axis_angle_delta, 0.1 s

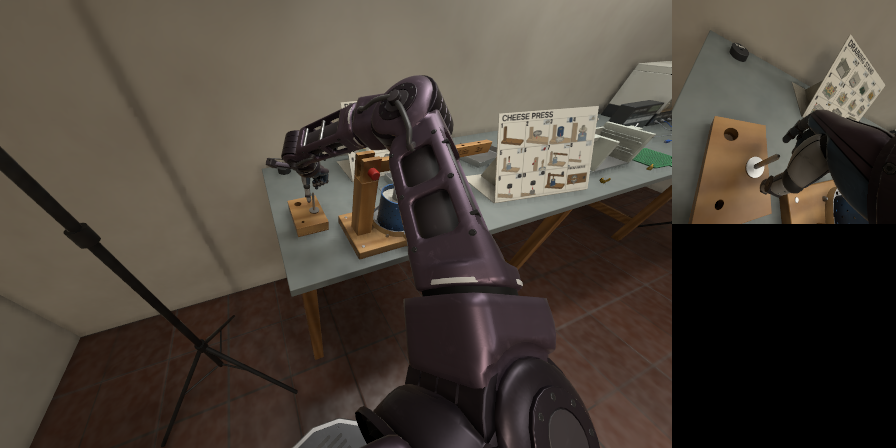R 608 -350 111, 0 0 -100, 60 -80 0, 37, tips 13 4 105, 12 72 106, 5 36 62, -8 34 55, -18 33 50. Base. Head -38 42. Camera 117 -54 494, 58 -46 -67, -62 -79 0

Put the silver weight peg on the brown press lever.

position: 0.1 -0.1 -1.2; gripper: 2.5; thumb: 0.0 0.9 0.0; index: 0.0 -1.0 0.0; middle: 0.0 0.0 0.0; ring: 0.0 0.0 0.0; little: 0.0 0.0 0.0
base: 0.0 0.0 0.0
head: 0.1 0.0
